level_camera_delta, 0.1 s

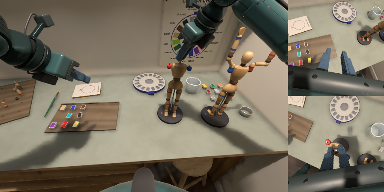R 134 196 440, -27 90 34, 79 0 62, 14. L -189 214 328, 27 77 58, 91 0 -42, 27. Base. Head 0 41. Camera 510, 0 66 75, 100 0 0

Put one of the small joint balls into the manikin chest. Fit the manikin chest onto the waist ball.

R500502500500500500487 L500500500 B500500500
